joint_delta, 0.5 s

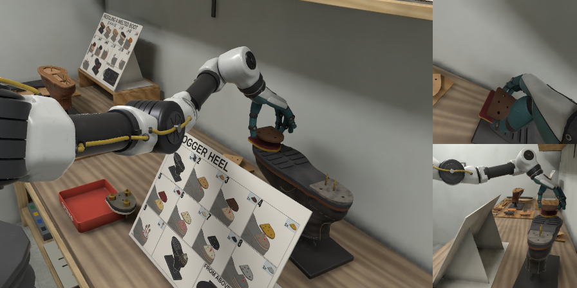R joints 65 21 35 -18 -72 44, 644 -533 230, 1 -3 -100, 51 -86 3, 66, tips 13 6 125, 21 86 126, 4 87 125, -12 107 122, -28 104 102. Torso joints 405. Base. Camera -335 -454 658, 90 5 -44, 8 -100 4

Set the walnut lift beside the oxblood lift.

R512493467489522512485t500511500i500495500m500495499l500500500 B500500500
